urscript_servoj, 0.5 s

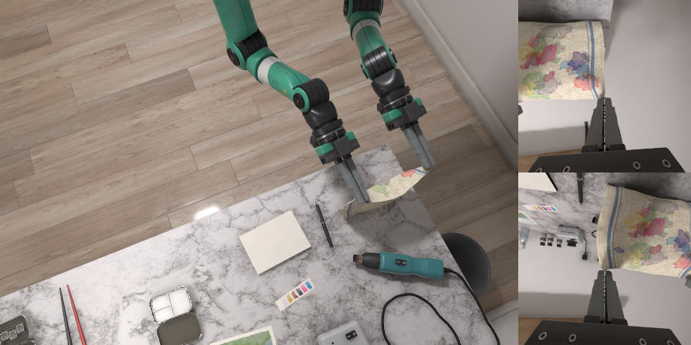R joints -16 15 100 -14 -45 13, 556 -84 177, 95 9 -31, -10 100 0, 2. L joints -23 15 100 -35 -52 33, 541 88 178, 95 9 -31, -10 100 0, 1. Torso joints 299. Base. Camera 691 -378 989, -31 13 -94, 38 92 0
servoj([-0.2773, 0.2703, 1.7476, -0.2433, -0.7852, 0.2301]) # right
rq_move(250) # right
servoj([-0.4077, 0.2692, 1.7531, -0.6192, -0.9139, 0.5834]) # left
rq_move(251) # left
set_torso([0.299])
set_base([0.000, 0.000, 0.0000])

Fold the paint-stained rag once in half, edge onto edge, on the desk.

servoj([-0.3250, 0.0133, 1.8382, -0.3560, -0.6608, 0.3581]) # right
rq_move(255) # right
servoj([-0.5257, 0.0393, 1.8067, -0.8062, -0.8691, 0.8289]) # left
rq_move(248) # left
